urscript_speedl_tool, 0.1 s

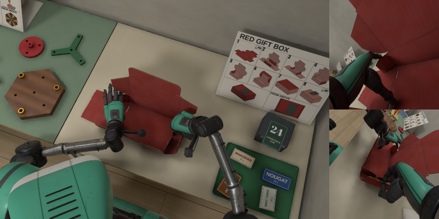R 89 1096 377, 12 99 1, -84 10 53, 2, tips 17 30 107, 20 49 107, 6 45 63, -10 42 56, -22 41 51. L -155 1187 518, -3 88 47, 8 47 -88, 96, tips 15 31 113, 22 -116 120, 4 -156 99, -17 -145 98, -39 -123 85. Base. Camera 1226, 2 92 40, 100 -2 0

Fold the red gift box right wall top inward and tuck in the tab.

speedl(in_tool([0.000, -0.064, -0.055, -0.27, 0.18, -0.13]), a=5) # right
rq_move(219) # right
set_thumb([-0.005, -0.050, 0.006]) # right
set_index([-0.011, 0.091, 0.001]) # right
set_middle([0.000, 0.000, 0.020]) # right
set_ring([0.000, -0.011, 0.031]) # right
set_little([0.003, -0.015, 0.015]) # right
speedl(in_tool([0.000, 0.000, 0.000, 0.00, 0.00, 0.00]), a=5) # left
rq_move(0) # left
set_thumb([0.000, 0.000, 0.000]) # left
set_index([0.000, 0.000, 0.000]) # left
set_middle([0.000, 0.000, 0.000]) # left
set_ring([0.000, 0.000, 0.000]) # left
set_little([0.000, 0.000, 0.000]) # left
set_base([0.000, 0.000, 0.00])
